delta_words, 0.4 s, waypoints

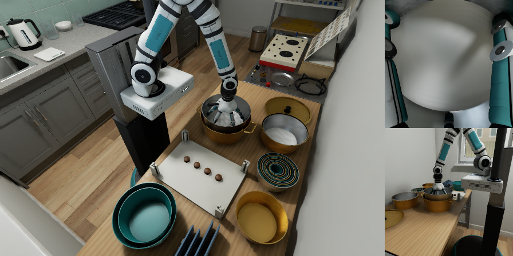R 152 756 751, 0 100 1, 73 0 68, 158, tips 0 -101 138, 93 -30 144, 57 79 145, -57 80 144, -93 -31 144. Base. Camera 835, -2 74 67, 100 3 0

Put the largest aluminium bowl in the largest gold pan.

R right 1 down 47 tipaway 0 close 1t500482489i528491476m517523476r483522478l472491475 B500500500
